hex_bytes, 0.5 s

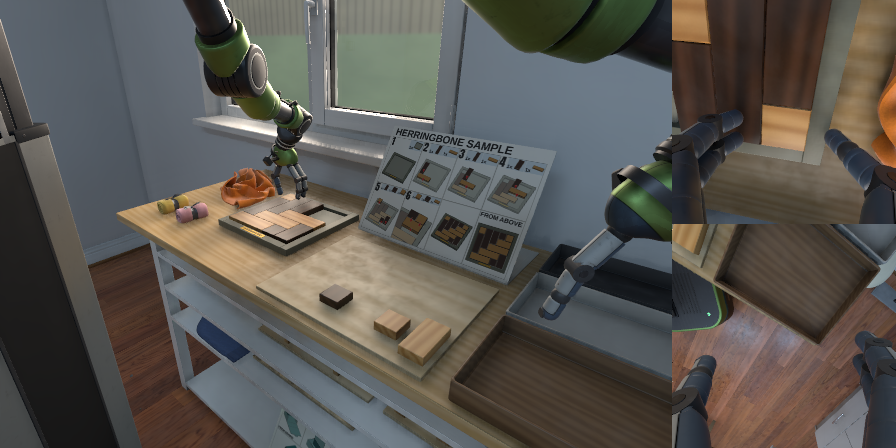R 296 256 344, 0 100 0, 100 0 -6, 126, tips 0 -75 146, 12 74 147, -12 74 147. L -148 441 1204, 10 99 -8, -75 13 65, 77, tips 0 48 145, 12 -46 147, -12 -46 147. Base. Camera 1269, 0 42 91, 100 1 0

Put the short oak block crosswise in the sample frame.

8008008008008008000008008008008008008008008008009105B07768008008002DA8008318018007CE8018007CF801800800800
